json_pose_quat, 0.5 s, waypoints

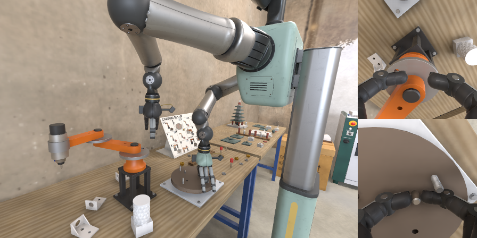R 250 139 49, -4 5 -100, -77 64 6, 10, tips 0 -16 128, 23 93 137, 0 11 131, -23 93 137. L 392 336 281, 0 0 -100, -77 64 0, 23, tips 0 22 129, 23 -102 129, 0 -19 131, -23 -102 129. Base. Camera -128 801 496, 62 -76 -19, -77 -64 4
{"right": {"position": [0.250, 0.139, 0.049], "rotation": [0.008, 0.424, -0.905, -0.029], "gripper": 0.010, "thumb": [0.000, -0.016, 0.128], "index": [0.023, 0.093, 0.137], "middle": [0.000, 0.011, 0.131], "ring": [-0.023, 0.093, 0.137]}, "left": {"position": [0.392, 0.336, 0.281], "rotation": [0.001, 0.425, -0.905, 0.002], "gripper": 0.023, "thumb": [0.000, 0.022, 0.129], "index": [0.023, -0.102, 0.129], "middle": [0.000, -0.019, 0.131], "ring": [-0.023, -0.102, 0.129]}, "base": [0.000, 0.000, 0.000]}

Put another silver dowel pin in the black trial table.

{"right": {"position": [0.254, 0.125, 0.086], "gripper": 0.026, "thumb": [0.000, -0.023, 0.129], "index": [0.023, 0.102, 0.130], "middle": [0.000, 0.020, 0.131], "ring": [-0.023, 0.102, 0.130]}, "left": {"position": [0.393, 0.337, 0.271], "rotation": [-0.004, 0.425, -0.905, 0.009], "thumb": [0.000, 0.021, 0.129], "middle": [0.000, -0.020, 0.131], "ring": [-0.023, -0.102, 0.130]}}
